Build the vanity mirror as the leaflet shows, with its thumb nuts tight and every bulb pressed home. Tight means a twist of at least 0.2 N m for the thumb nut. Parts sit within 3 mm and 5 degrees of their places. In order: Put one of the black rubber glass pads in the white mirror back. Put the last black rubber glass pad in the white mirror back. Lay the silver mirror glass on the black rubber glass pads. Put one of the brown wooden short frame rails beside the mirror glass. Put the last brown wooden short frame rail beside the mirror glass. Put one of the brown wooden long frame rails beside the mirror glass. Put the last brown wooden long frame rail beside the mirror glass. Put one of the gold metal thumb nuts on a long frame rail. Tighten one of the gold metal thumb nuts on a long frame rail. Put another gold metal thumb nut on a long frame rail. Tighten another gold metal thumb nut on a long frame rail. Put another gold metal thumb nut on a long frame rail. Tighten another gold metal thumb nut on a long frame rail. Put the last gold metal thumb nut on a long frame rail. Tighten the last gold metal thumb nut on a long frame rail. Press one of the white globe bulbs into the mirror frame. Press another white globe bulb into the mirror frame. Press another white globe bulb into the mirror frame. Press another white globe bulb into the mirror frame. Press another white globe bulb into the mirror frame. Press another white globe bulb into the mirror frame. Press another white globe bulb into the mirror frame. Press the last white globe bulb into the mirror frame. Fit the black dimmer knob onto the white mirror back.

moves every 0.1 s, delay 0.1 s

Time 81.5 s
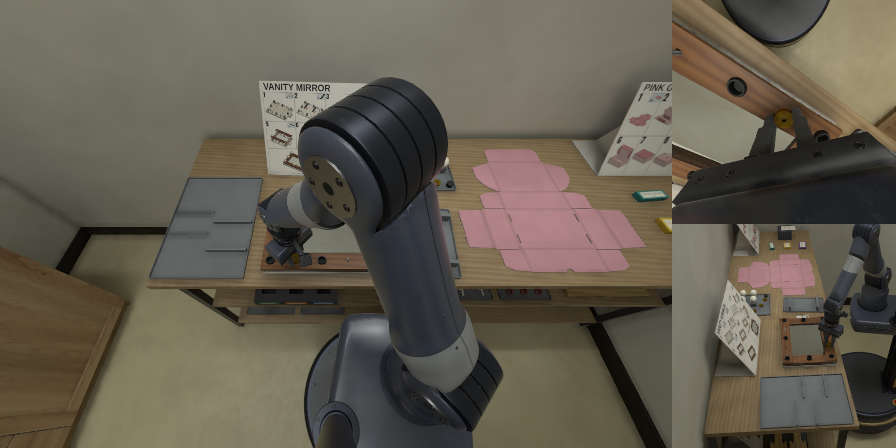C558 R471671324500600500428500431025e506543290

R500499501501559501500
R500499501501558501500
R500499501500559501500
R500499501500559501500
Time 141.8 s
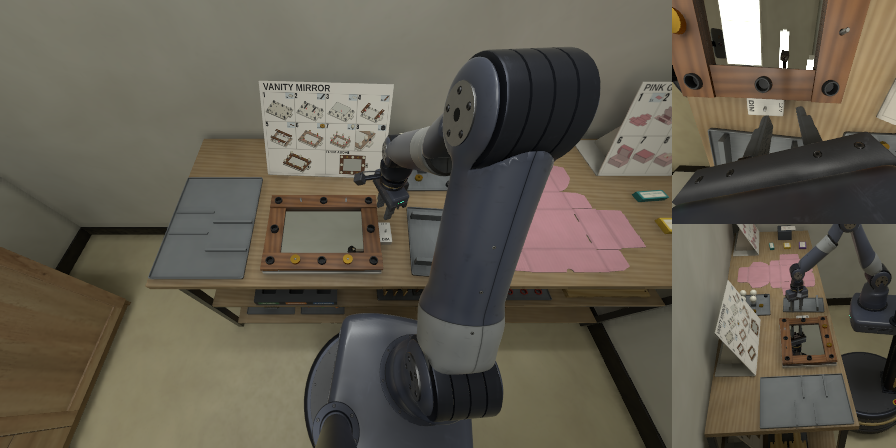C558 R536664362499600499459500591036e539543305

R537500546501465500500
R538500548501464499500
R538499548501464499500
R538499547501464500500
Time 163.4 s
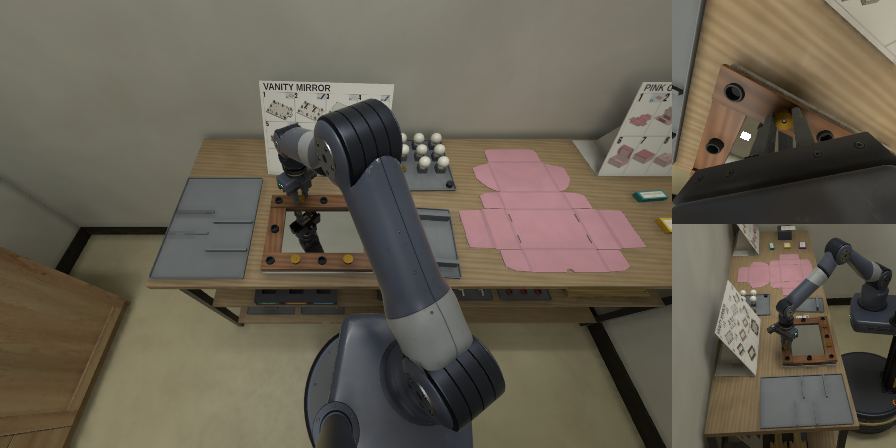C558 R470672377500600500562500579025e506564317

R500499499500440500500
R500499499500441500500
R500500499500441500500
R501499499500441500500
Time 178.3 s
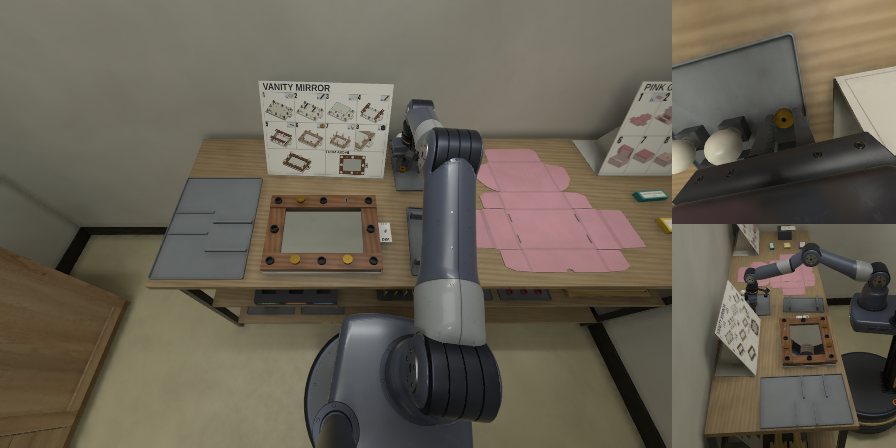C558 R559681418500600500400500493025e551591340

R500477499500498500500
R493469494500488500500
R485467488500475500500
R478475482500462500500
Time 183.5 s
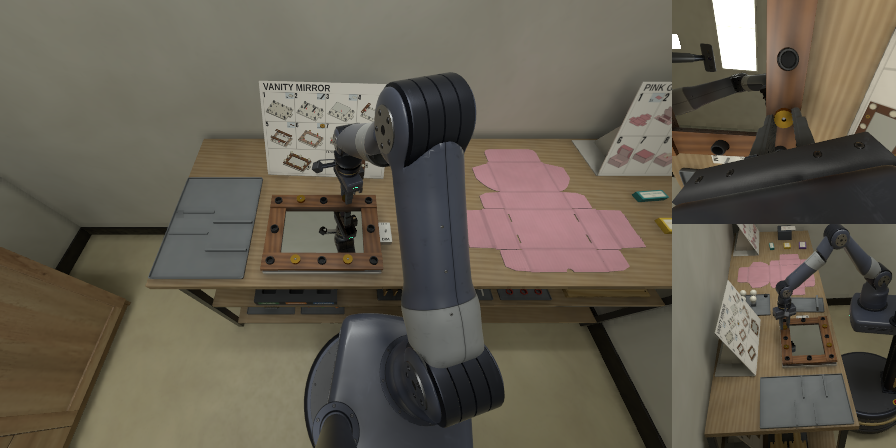C558 R507671377500600500475500597025e524555317

R501501500500559500500
R501501500500559500500
R501500500500560500500
R501500500500555500500
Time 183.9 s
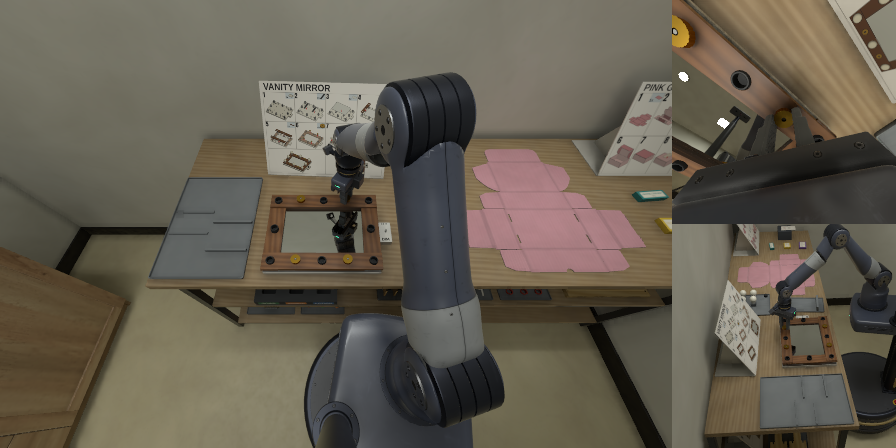C558 R507671377500600500560500580025e524555317

R501500500500535500500
hold
R501500500500502500500
hold
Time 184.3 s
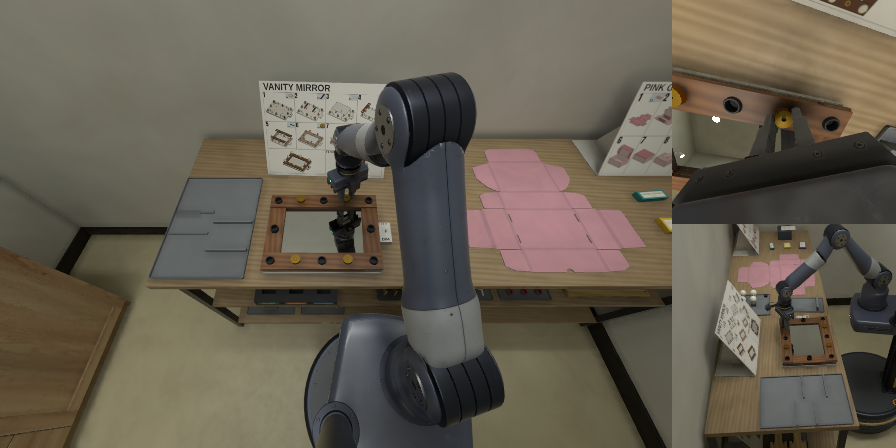C558 R507671377500600500587500549025e524555317

hold
R501500500500475500514
R501500500500450500510
R501500500501441500500
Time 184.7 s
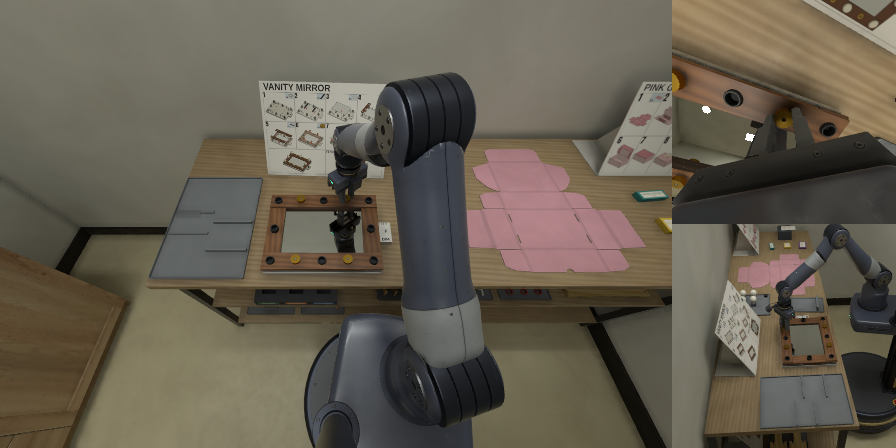C558 R507671377500600499573500569025e524555317

R501501500501440501500
R501501500500440500500
R501500500500441500500
R500499499500441500500
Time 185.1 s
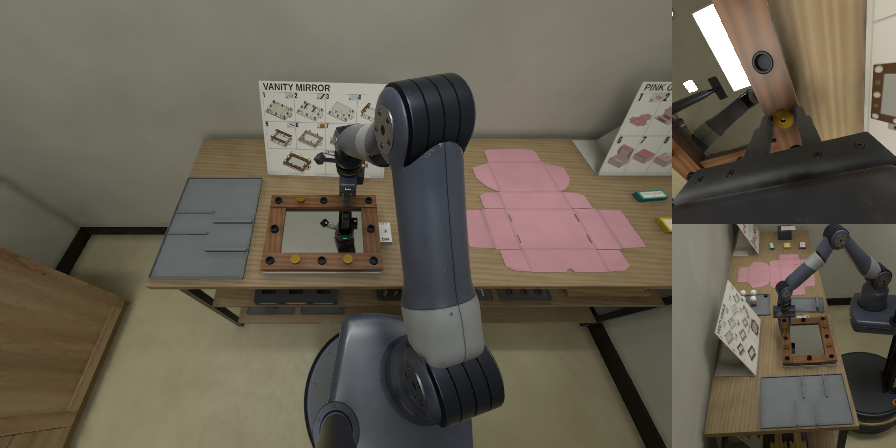C558 R507671377500600500491500600035e524555317

R501499499501441500500
R501499499500440501500
R501499499500442500500
R501499499500441500500
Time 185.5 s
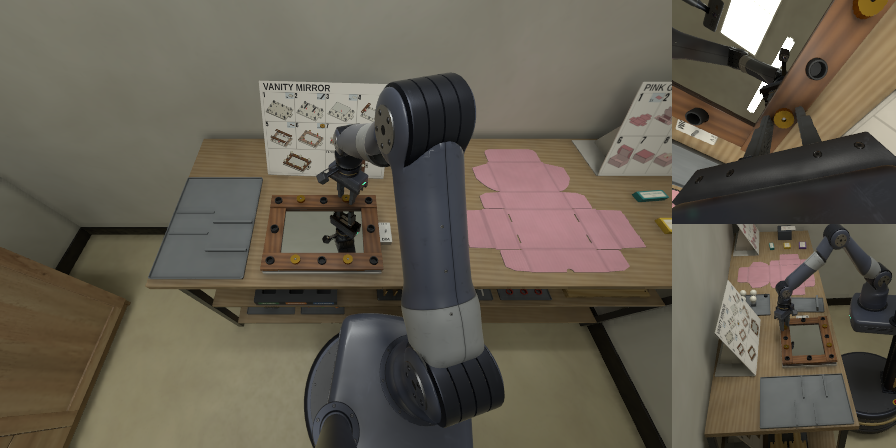C558 R507671377500600500417500556035e524555317

R500499499500441500500
R501499499500442501500
R501499499500441501500
R501499499501442500500
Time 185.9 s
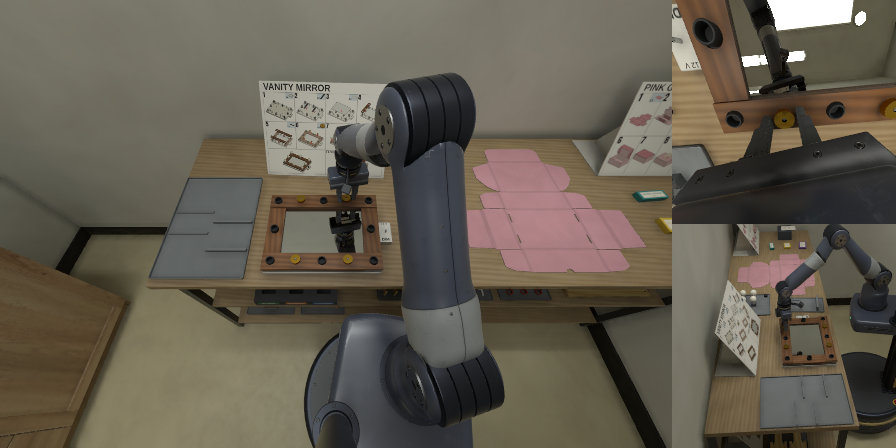C558 R507671377499600499405499470035e524555317

R500499500501440500500
R500500499500441500500
R500500499500441500500
R500499499501442500500
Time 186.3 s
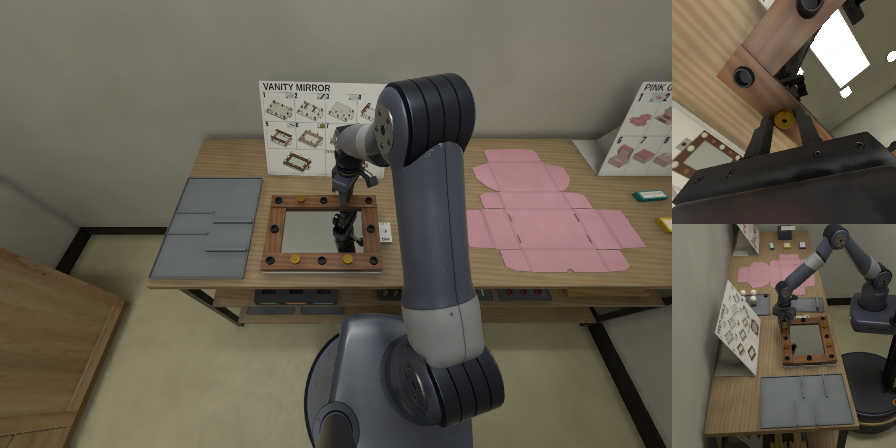C558 R507671377500600499464499407035e524555317

R501499499501441500500
R501499499500441500500
R501499499500441500500
R501499499500442500500
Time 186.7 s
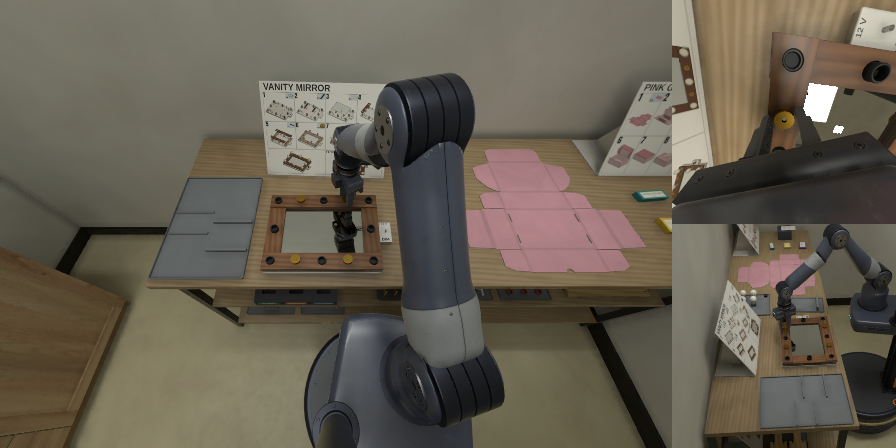C558 R506671377500600500551500414035e524555317

R501499499500441501500
R501499499500442501500
R501500499501445500500
R501500499501466500500
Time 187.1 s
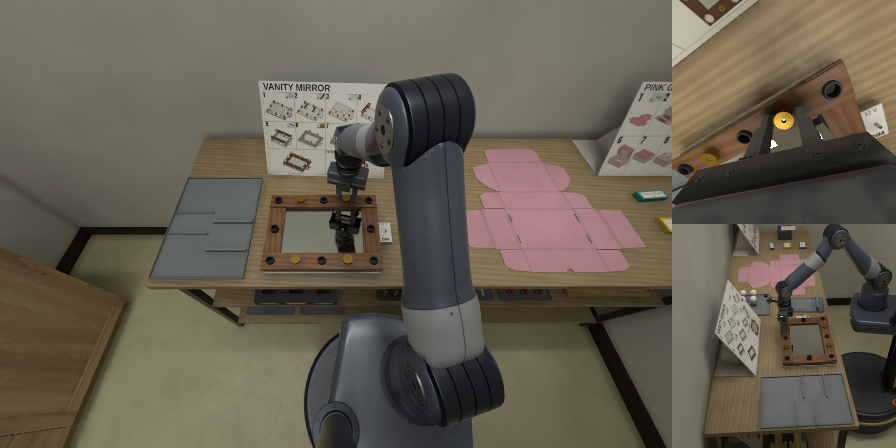C558 R507671377500600499599500485035e524555317

R501499499500493500482
R501499500500523500500
R500499500500547500500
R500499499500557500500
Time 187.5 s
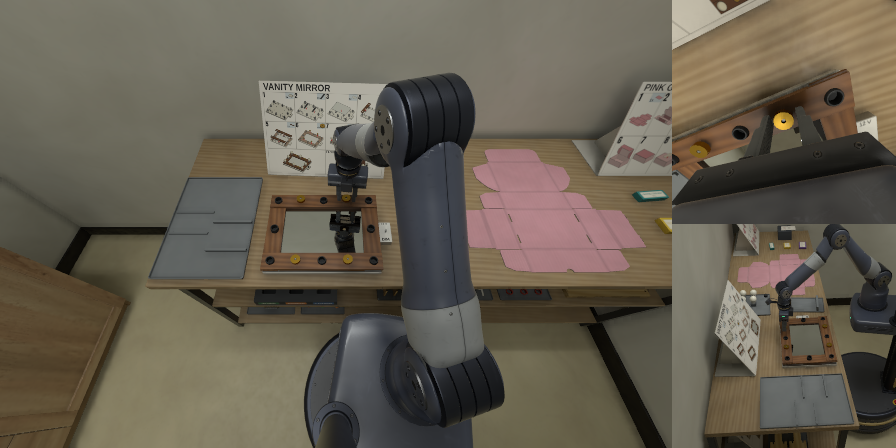C558 R507671377500600500598500480035e524555317

R501499499500559500500
R501499499500558500500
R501499499500558500500
R501500499500559500500
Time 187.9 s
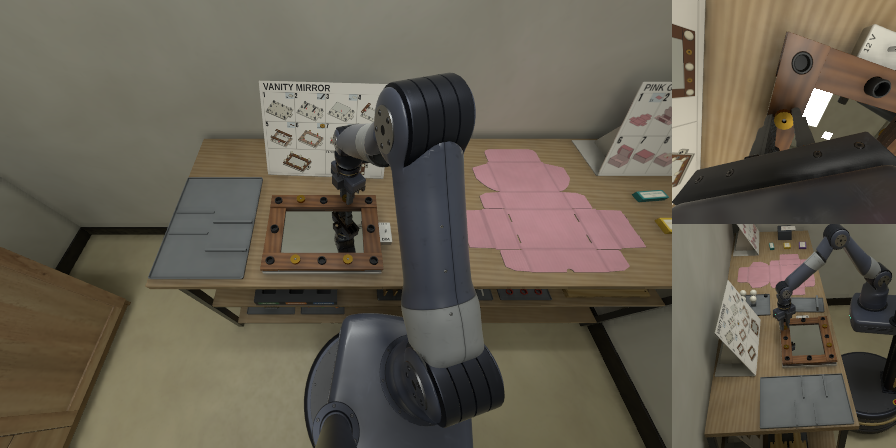C558 R507671377500600500545500411025e524555317

R501500499500559500500
R500500500500560500500
R500499500500558500500
R501499500500559500500
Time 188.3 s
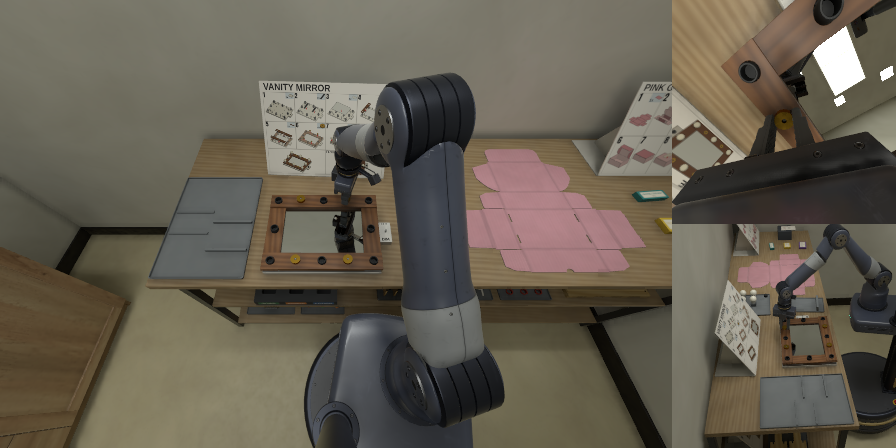C558 R507671377500600500458500409025e524555317

R501500500500558500500
R501500500500559500500
R501500500500559500500
R501500500500558500500
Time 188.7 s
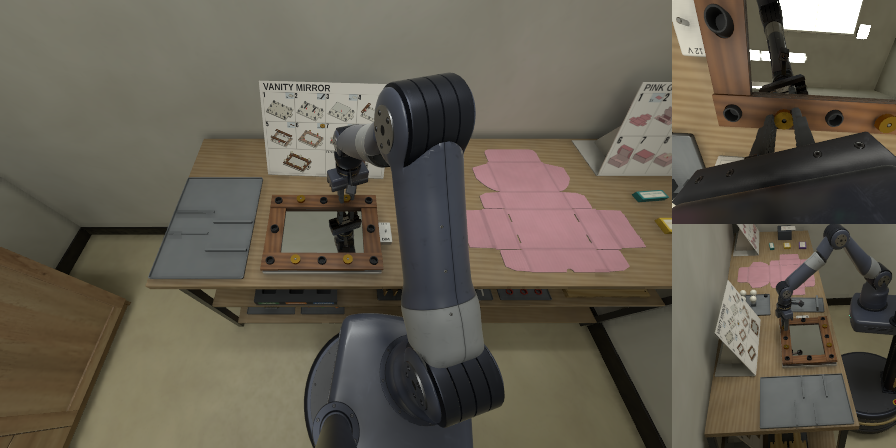C558 R507671377500600500403500476025e524555317

R501500500500559500500
R501500500500559500500
R501500500500559500500
R501500500500559500500
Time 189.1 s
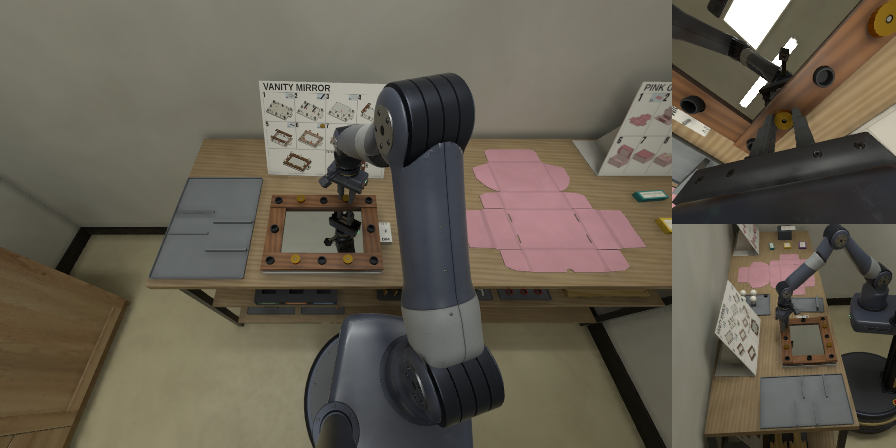C558 R507671377500600500420500561025e524555317

R501500500500559500500
R501500500500558500500
R501500500500559500500
R501500500500558500500
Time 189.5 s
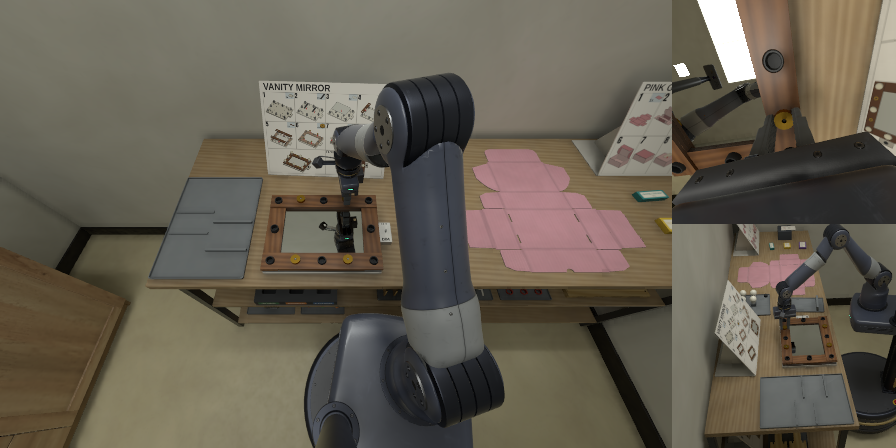C558 R506671377500600500498500600025e524555317

R502500500500559500500
R502500499500559500500
R502500499500555500500
R501500499500534500500
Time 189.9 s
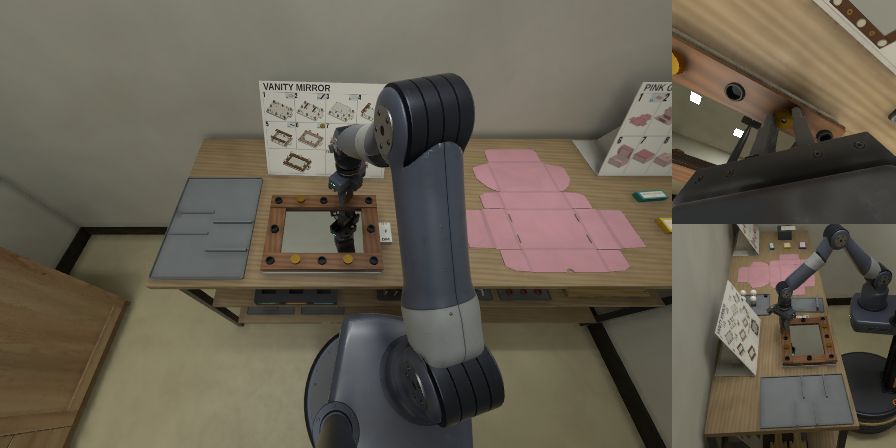C558 R506671377500600500576500565025e524555317

R501500499500512500500
hold
hold
R501500499500475500515
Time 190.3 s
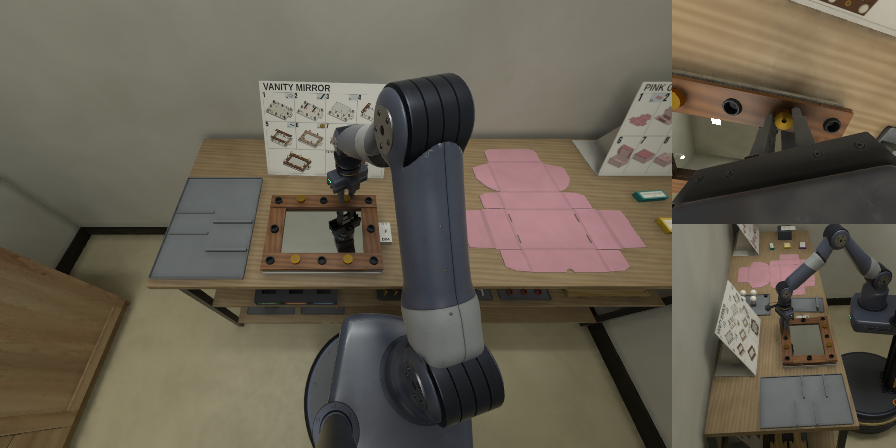C558 R506671377500600500588500548025e524555317

R501500499500450500510
R501500499500442500500
R501499499500441500500
R501499499500440501500
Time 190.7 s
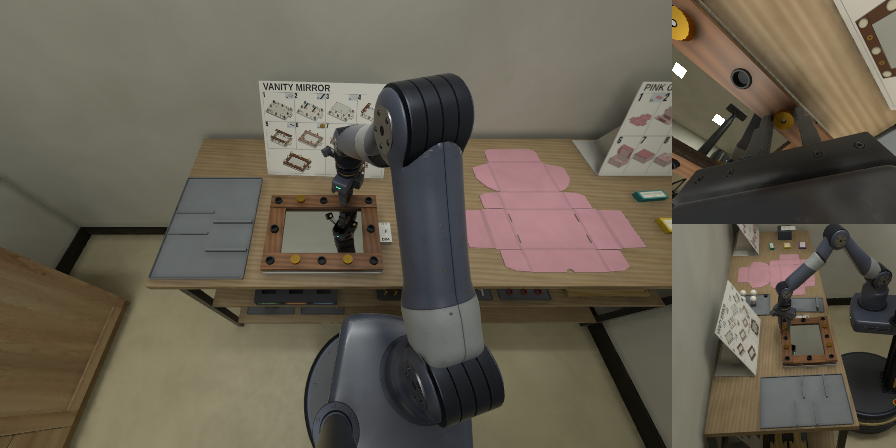C558 R507672377500600500535500594035e524556317

R500499499500441501500
R501499499500441500500
R501499499501442500500
R501499500501442500500
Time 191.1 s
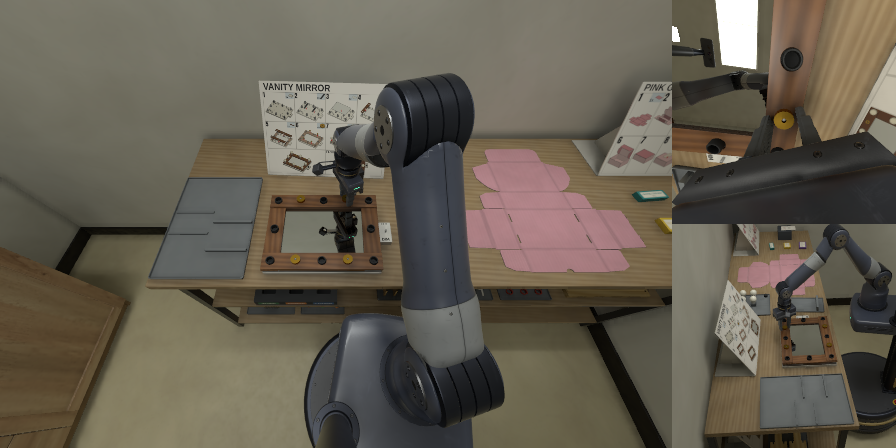C558 R507672377500600500449500586035e524556317

R501499500500441500500
R500499499500441500500
R500499499500440500500
R501499499500441500500
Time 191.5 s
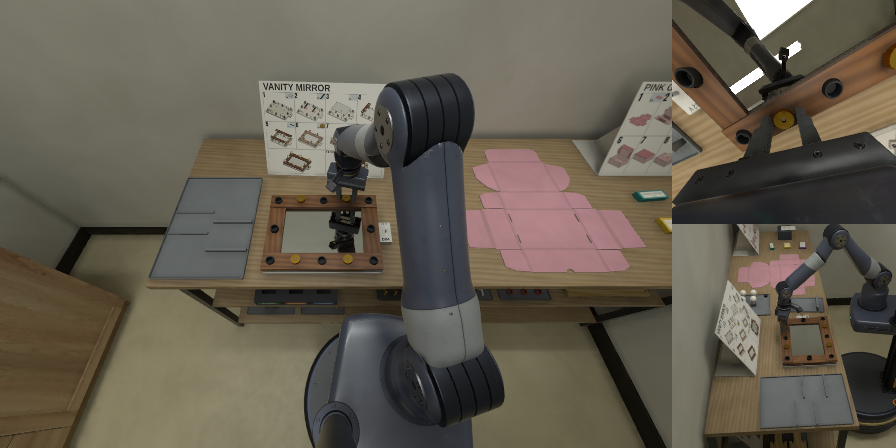C558 R507672377500600500401500513035e524555317

R501499499500442500500
R501499499500442500500
R501499499500441500500
R501500499500440500500
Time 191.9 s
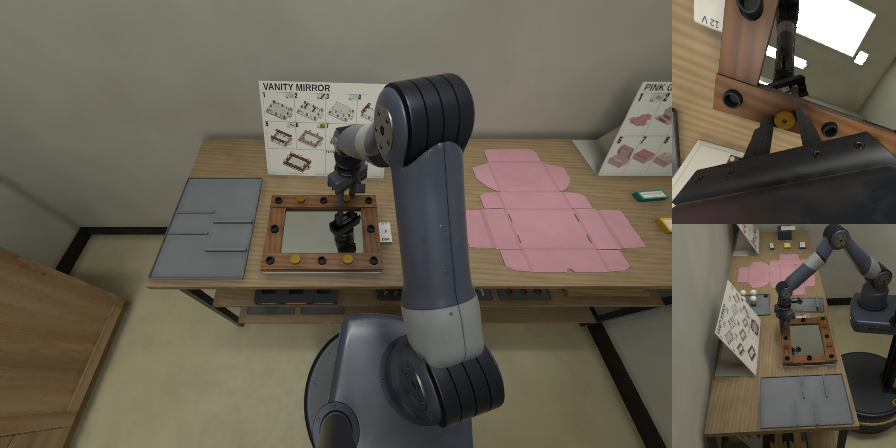C558 R507671377500600500428500431035e524555317

R501500499500441500500
R500499499500442501500
R500499499501441501500
R501499499501441500500
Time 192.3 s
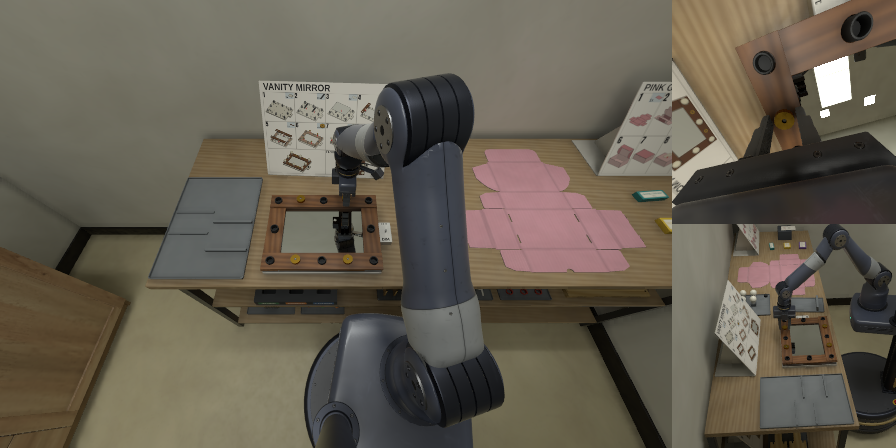C558 R506672377499600499508499400035e524556317

R501499499500441500500
R500499499500440500500
R501499500501441500500
R501499499501442500500
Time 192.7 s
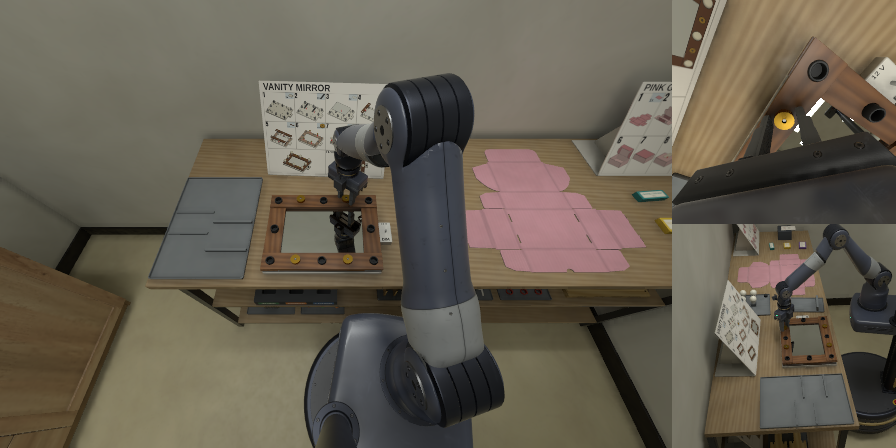C558 R506672377500600500583500445035e524556317

R501499499500445500500
R501499499500465500500
R501499499500493501482
R501499499500523501500
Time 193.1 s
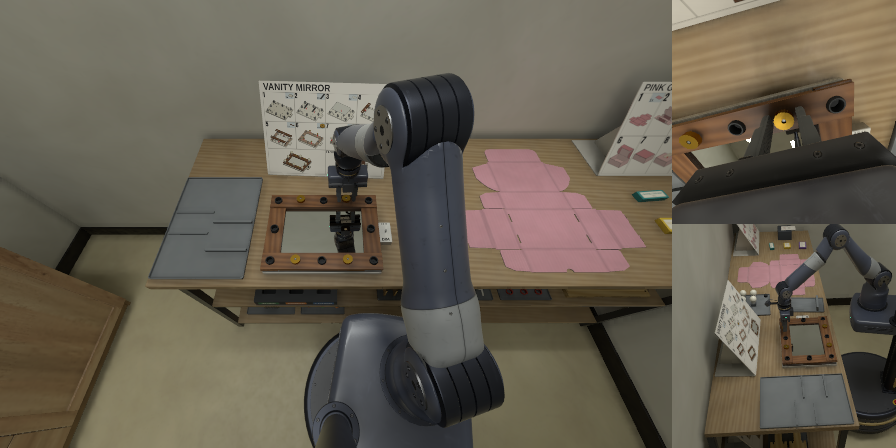C558 R507672377500600500600500504035e524556317

R500499500500547500500
R501499500500557499500
R501499500500560500500
R501499499500559500500
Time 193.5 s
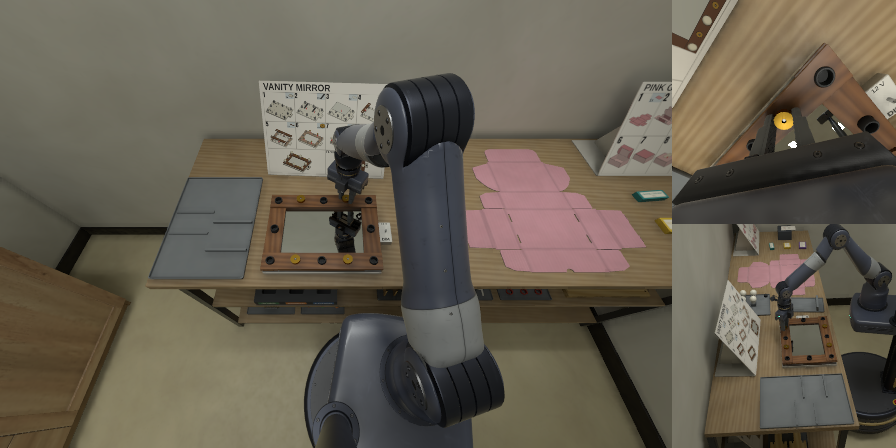C558 R507672377500600500580500440025e524556317

R501499499500560500500
R501500500500559500500
R501500500500558500500
R501500500499559500500
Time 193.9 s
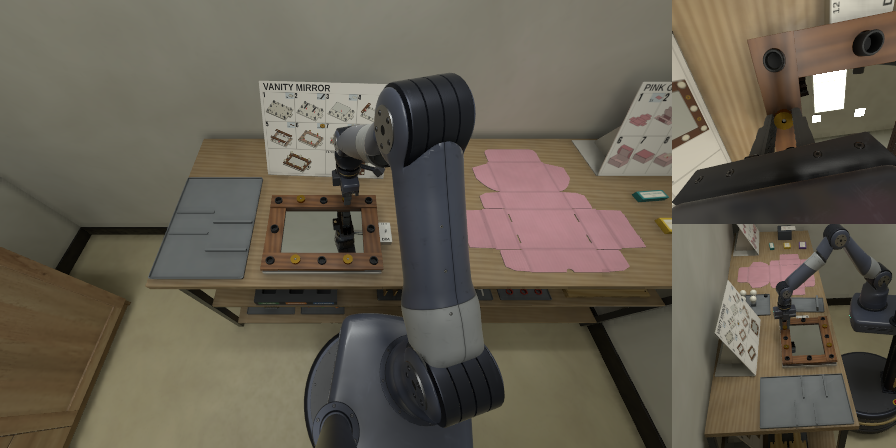C558 R507672377499600500502500400025e524555317

R501500500499558500500
R501500500500559500500
R501500500500559500500
R501500500500560500500
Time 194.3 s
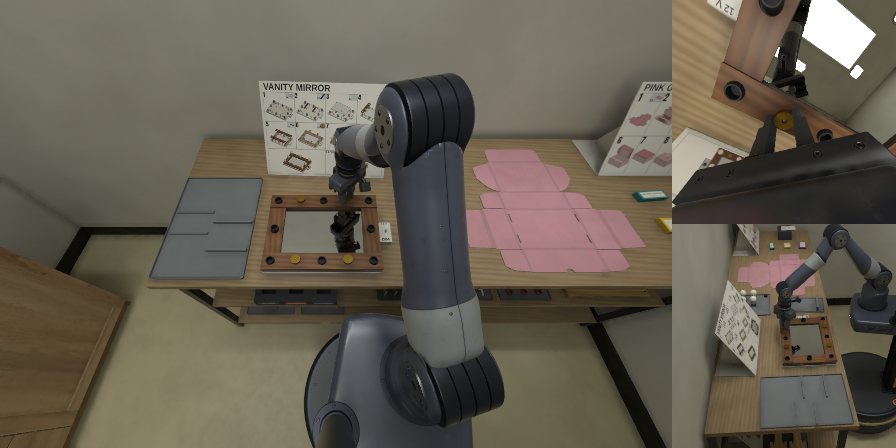C558 R507672377499600500423500436025e524555317

R501500500500559500500
R501500500500559500500
R501500500499559500500
R501500500499559500500
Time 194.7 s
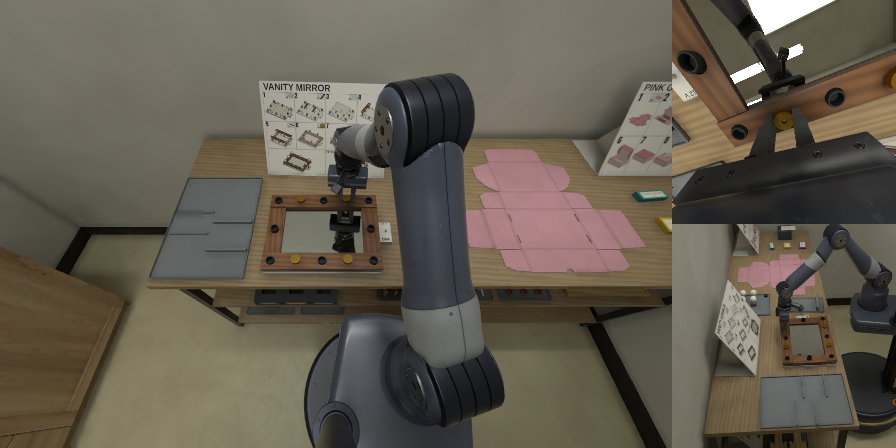C558 R507672377500600500402500520025e524555317

R501500500500559500500
R501500500500559500500
R501500500500559500500
R502500500500559499500
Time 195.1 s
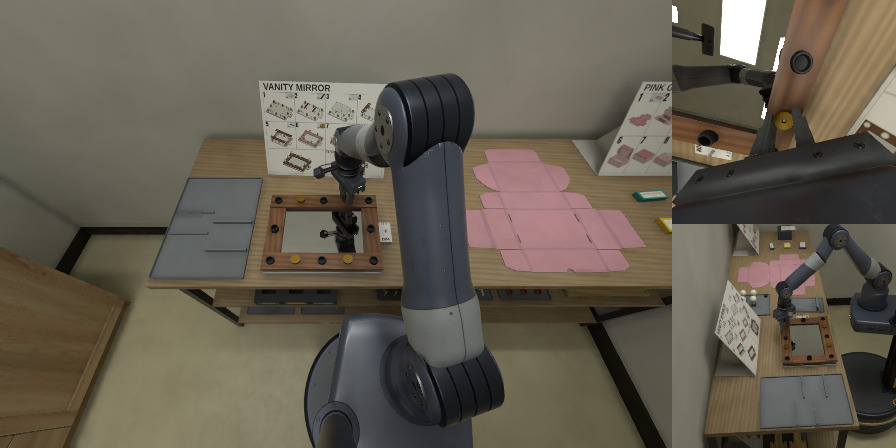C558 R506672377499600500454500589025e524556317

R502500500500559499500
R502500499500559500500
R502500499500559500500
R502500499500559500500
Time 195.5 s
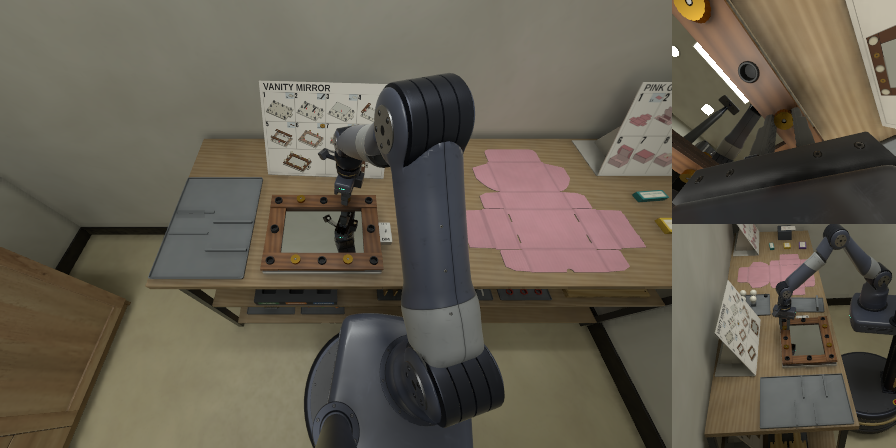C558 R507672377499600500542500591025e524555317

R501500499499554500500
R501500499499533500500
R501500499500512500500
hold
